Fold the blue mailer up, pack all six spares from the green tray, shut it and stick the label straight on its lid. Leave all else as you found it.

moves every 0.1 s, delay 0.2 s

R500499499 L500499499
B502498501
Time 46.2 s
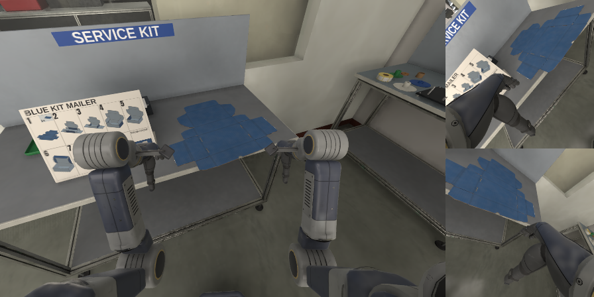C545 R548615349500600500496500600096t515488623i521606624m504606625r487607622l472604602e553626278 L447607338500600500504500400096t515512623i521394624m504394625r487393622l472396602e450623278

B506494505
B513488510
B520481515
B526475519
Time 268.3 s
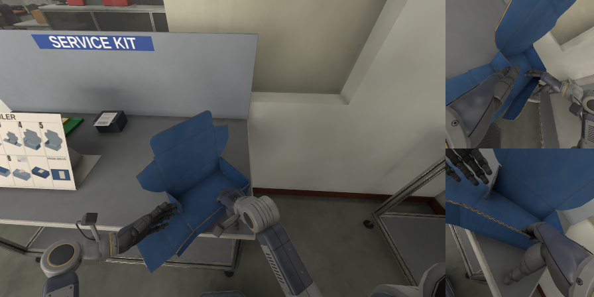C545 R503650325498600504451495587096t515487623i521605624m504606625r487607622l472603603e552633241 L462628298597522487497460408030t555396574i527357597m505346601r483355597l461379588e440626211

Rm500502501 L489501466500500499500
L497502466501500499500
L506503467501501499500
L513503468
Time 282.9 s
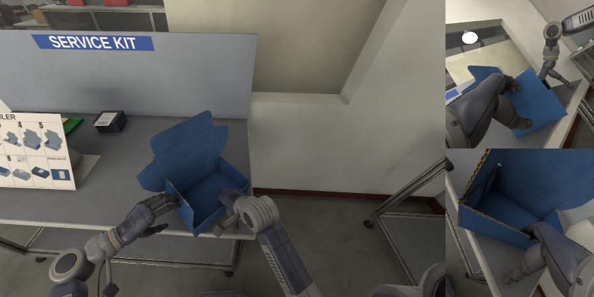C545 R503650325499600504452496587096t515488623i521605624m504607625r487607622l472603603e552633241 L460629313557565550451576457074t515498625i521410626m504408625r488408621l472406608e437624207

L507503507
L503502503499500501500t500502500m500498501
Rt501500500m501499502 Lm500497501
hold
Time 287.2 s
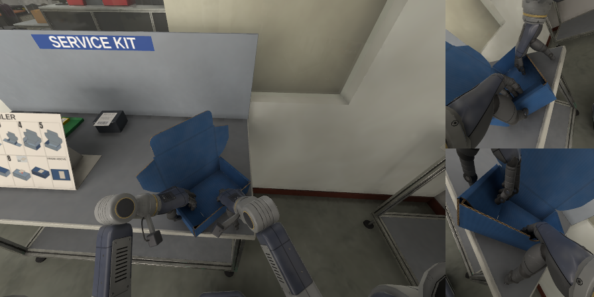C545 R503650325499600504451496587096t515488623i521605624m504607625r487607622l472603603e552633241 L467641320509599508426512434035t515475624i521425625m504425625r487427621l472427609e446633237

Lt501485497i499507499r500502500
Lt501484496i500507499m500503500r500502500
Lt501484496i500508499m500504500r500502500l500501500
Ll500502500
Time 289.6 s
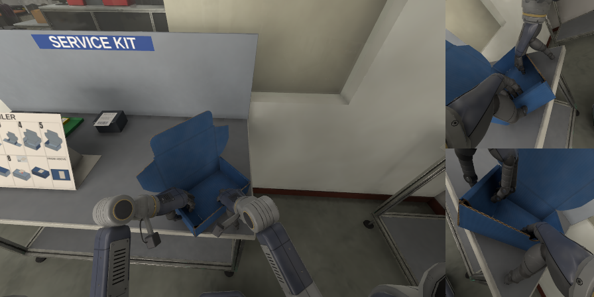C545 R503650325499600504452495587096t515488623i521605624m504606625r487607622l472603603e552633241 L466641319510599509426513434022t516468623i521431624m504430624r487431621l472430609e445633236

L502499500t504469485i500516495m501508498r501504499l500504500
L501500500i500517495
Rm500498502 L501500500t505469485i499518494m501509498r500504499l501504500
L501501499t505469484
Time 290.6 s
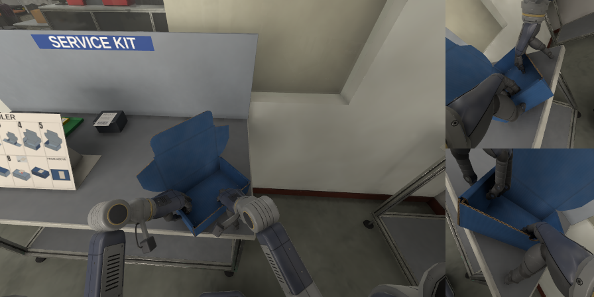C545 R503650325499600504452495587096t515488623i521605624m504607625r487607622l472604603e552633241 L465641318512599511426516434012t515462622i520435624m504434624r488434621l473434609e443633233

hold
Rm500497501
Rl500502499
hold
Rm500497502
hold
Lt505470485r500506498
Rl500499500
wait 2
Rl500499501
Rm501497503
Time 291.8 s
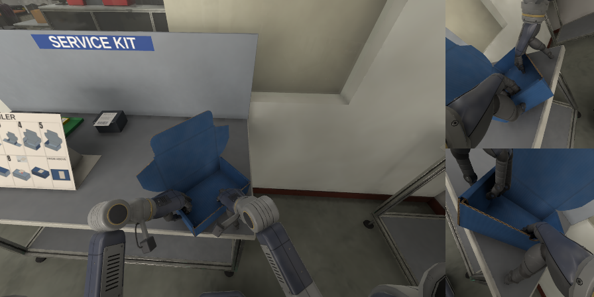C545 R503650325499600504451496587096t515488623i521605624m504607625r487607622l472604602e552633241 L465641318512599511426516434012t515462622i520435624m504434624r487435621l473434609e443633233

hold
Rl500501500
Rm500497502
hold
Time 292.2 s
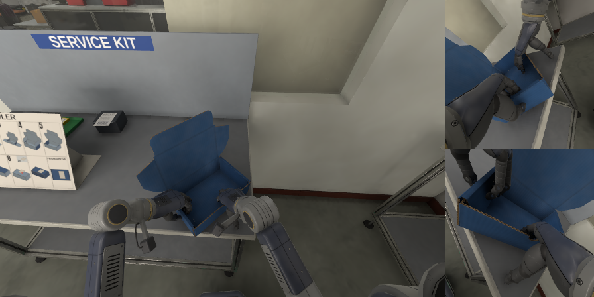C545 R503650325498600505452495587096t515488623i521605624m504607626r487607622l472604603e552633241 L465641318512599511426516434012t515462622i520435624m504434624r487435621l473434609e443633233

hold
Rm500497501
hold
hold
hold
hold
Lt505471486
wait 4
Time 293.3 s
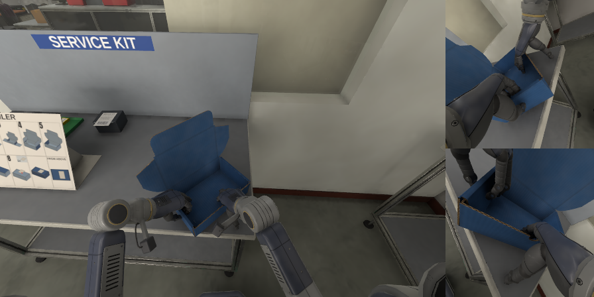C545 R503650325498600504451495587096t515488623i521605624m504607625r487607622l473603603e552633241 L465641318512599511426516434012t515462622i520435624m504434624r487435621l473434609e443633233

hold
L501501500501500499500
L500501499502500498500
L500501500503500496500
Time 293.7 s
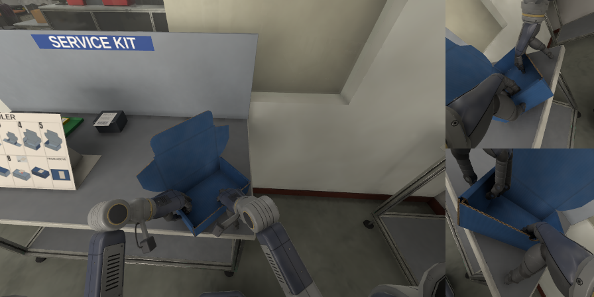C545 R503650325498600504451495587096t515488623i521605624m504607625r487607622l473603603e552633241 L465641318512599511426516435012t515462622i520435624m504435624r487435621l473434609e443633233

L500500500504500494500
L500499500505500494500t504472486i500518494r500507497
Rm501496502 L500499500506500494500l500503499
L500498501505500495500
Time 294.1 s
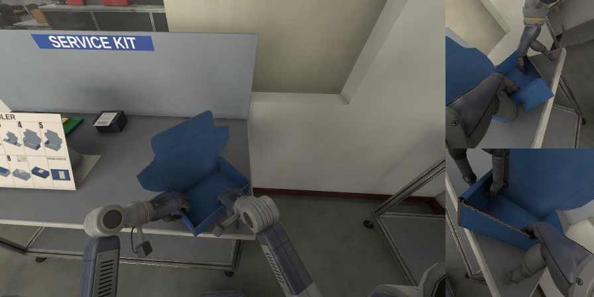C545 R503650325499600504452495587096t515488623i521605624m504607625r487607622l473603603e552633241 L464641318518597516427524436010t515461622i520436624m504435624r487435621l473434610e440632229

L500498501503499497500t504471485i500517493m500509497r501505498
L501497502502499498500t504472486i500515494l500503500
Lm500506498
Li499514495
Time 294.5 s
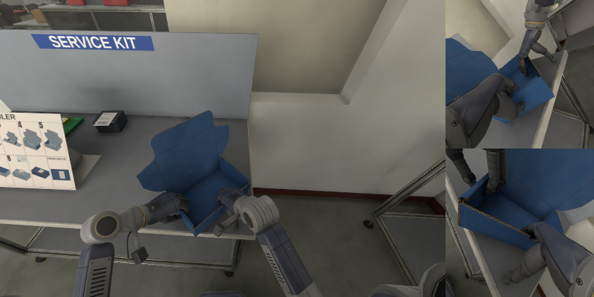C545 R503650325499600504452495587096t515488623i521605624m504607625r487607622l473603603e553633241 L464641318523595520429531437004t515459622i521440624m504439623r487438619l473435609e438631224

Ll500504499
L502498501
hold
hold
Li499515494m500506498l501504499
hold
hold
hold
hold
Rm500496502
hold
hold
hold
hold
hold
hold
hold
hold
Rm501496502
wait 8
Lt504473486l501504499
hold
hold
L502498502499499501500
L502498502498499503500
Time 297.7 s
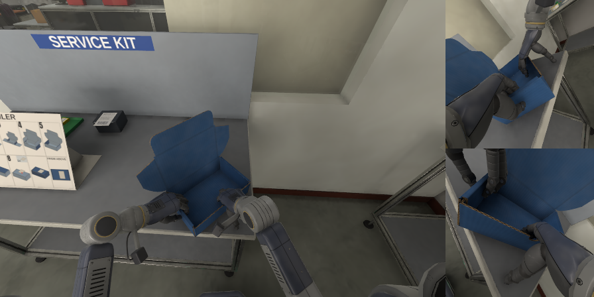C545 R503650325499600504452495587096t515488623i521605624m504607625r487607622l473603603e553633241 L464641318524595521429531437004t516459622i522440624m504440624r488438619l473435609e438631224

L502498502496500505500
L502498502495500506500
L502498502494499507500t504471486i499516494m500507498
L502498501494499507500l500502500
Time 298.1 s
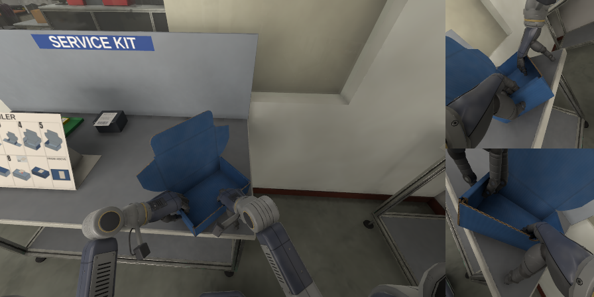C545 R503650325499600504452495587096t515488623i521605624m504607625r487607622l473603603e553633241 L464641318518597516427524436004t516459622i522441624m504440624r488438619l473437609e440632228

L502498501494500507500
L502498501494500507500t504469484i498517493m501508497
L502498501495500506500i498518493l501502499
L501499500496500504500
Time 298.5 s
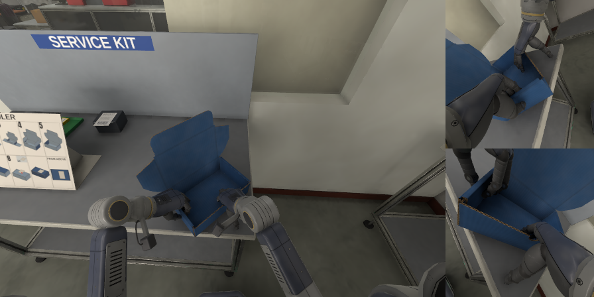C545 R503650325499600504452495587096t515488623i521605624m504606625r487607622l473603603e552633241 L464641318508599507425510434004t516459623i522441624m504440624r488439619l473438609e445633235

hold
Rm500496502 L501499499499500501500
Lt504468483m500509497l499500500
hold
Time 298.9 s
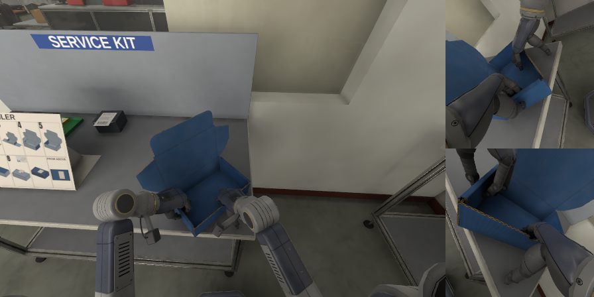C545 R503650325498600504452495587096t515488623i521605624m504606625r487607622l473603603e552633240 L464641318503600502425504434004t516459623i523441625m505440624r488439619l474439608e448633240

hold
Lt504469484r500502500
L500500499t502476489i497514494m500507497r500501500l499499501
Rm499496502 L500501500t501483493i497510496m500505498
L500502500t501486495i498508497m500503499
L500504500t501488496i500506498m500502500r500500501
Rm500496502 L499505500t501490497i500505499m500501500r500499501l500501500
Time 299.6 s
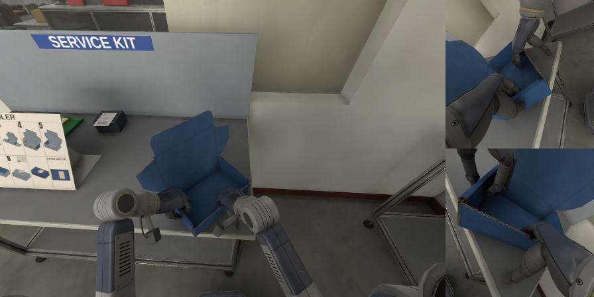C545 R503650325498600504451495587096t515488623i521605624m504607625r487607622l473603603e552633241 L464641318503600502425503434004t515460624i521441624m504441624r488439619l472438609e448633241

L499506500t501491497i500504499
L499508500t501492497m500502499r500498501
L500508500t500493498
L500507500t500494498
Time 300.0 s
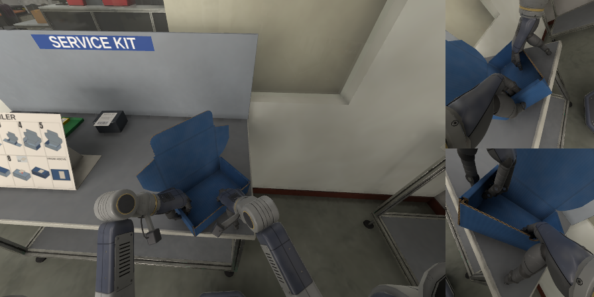C545 R503650325498600504451495587096t515488623i521605624m504607625r487607622l473603603e552633241 L464642318503600502425504434005t515460624i521440625m504439625r488438620l472438609e448633240

Rm500495502l499502499 L499507500i500504499
Lt501494498m500502500
hold
hold
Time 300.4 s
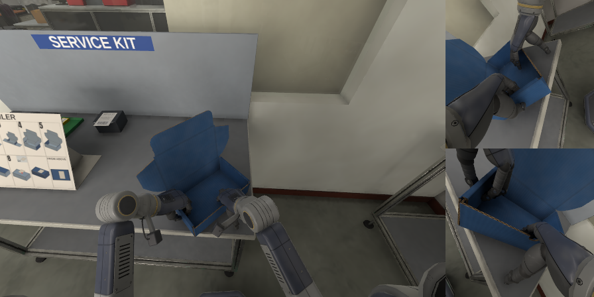C545 R503650325498600504451495587096t515488623i521605624m504607625r487607622l472604602e552633241 L464643318503600502425504434005t515460624i521440625m504440625r488437621l472438609e447633239

hold
Li499504499
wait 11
Rm501494501
hold
hold
Rm500494502
hold
R501511498m500494503
hold
hold
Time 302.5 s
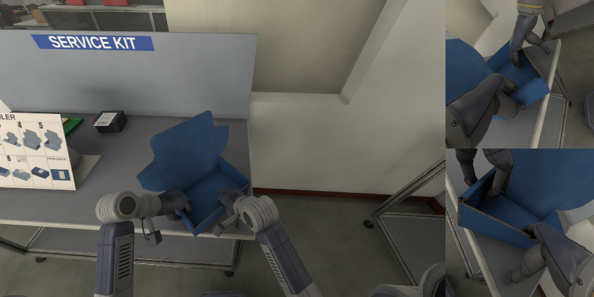C545 R503650325499600504451496587096t515488623i521605624m504607624r487607622l472605602e552633241 L464643318503600502425503434006t515460624i521440625m504439625r488437621l472438609e447633239

hold
hold
hold
Rm500494503
Rt500502500
Rt500503500
Rt501504501
R500511498
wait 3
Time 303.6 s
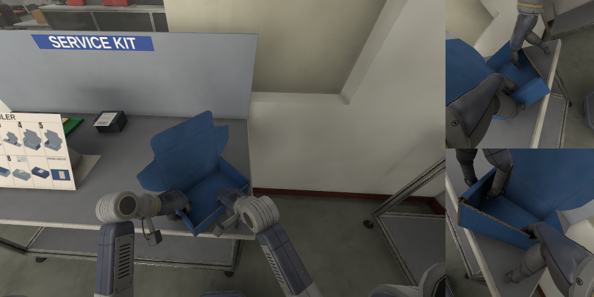C545 R503650325498600505451495587096t515491623i521605624m504606626r487607622l472605602e552633241 L464643318503600502425503434006t515460624i521440625m504439625r488437621l472438609e447633239

Rt500501500
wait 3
Rm500495502
hold
hold
Rm500495501
hold
R501511498t501501500
L499503500500500501500
L499503500503499503500
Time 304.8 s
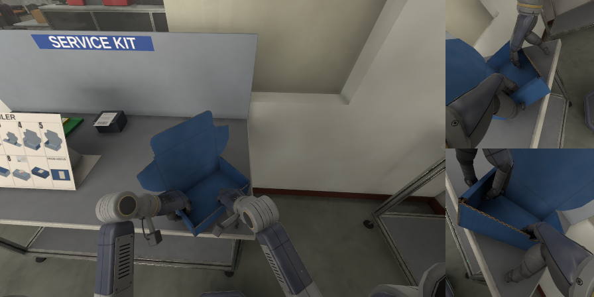C545 R503650325498600504451495587096t515491623i521605624m504606625r487607622l472605602e552633241 L464643318503600502425503434006t515460624i521440625m504439625r488437621l472438609e447633239

L499503500505499505500t502495499i500504499m500503499
L499502500508500508500
Rm500494503 L500502500510500510500
L500502500511500510500
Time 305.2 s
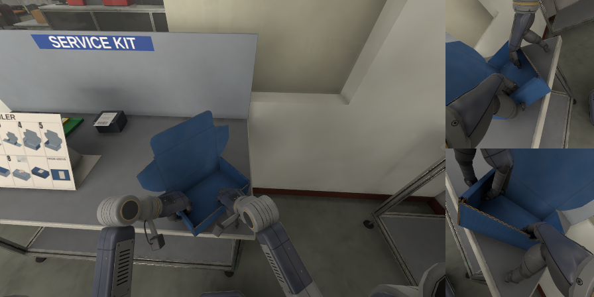C545 R503650325499600504451496587096t516491623i521605624m504607625r487607622l472605602e552633241 L464643318497600508425503434006t515460624i521440625m504439625r488437621l472438609e444633236

L499501500511500510500e473493480
L499501500509500508500e477494485
L499501501506500505500
L499501501503499503500
